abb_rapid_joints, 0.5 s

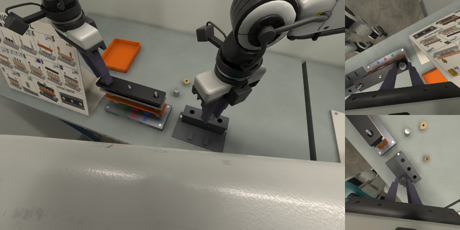R joints 113 29 -107 124 -76 76 60, 329 -86 155, -1 -1 -100, 50 -87 1, 27. L joints 115 53 -114 109 -77 82 19, 436 256 165, 0 1 -100, 55 84 0, 38. Torso joints 409. Base. Head 5 62. Camera 135 6 508, 47 4 -88, 9 -100 0
T_ROB_R: MoveAbsJ [112.6,29.1,-106.5,123.8,-75.7,75.7,59.8], vmax, fine, tool0;
T_ROB_R: g_MoveTo 26.9;
T_ROB_L: MoveAbsJ [114.9,52.7,-113.8,108.6,-77.1,82.4,18.6], vmax, fine, tool0;
T_ROB_L: g_MoveTo 37.7;
Set_torso [408.6];
Set_base [0.0,0.0,0.0];
Set_head [5.0,62.1];

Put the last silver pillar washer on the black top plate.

T_ROB_R: MoveAbsJ [113.7,9.2,-99.6,99.9,-67.6,81.2,56.8], vmax, fine, tool0;
T_ROB_R: g_MoveTo 16.7;
T_ROB_L: MoveAbsJ [122.8,56.0,-109.8,100.1,-71.2,95.1,8.4], vmax, fine, tool0;
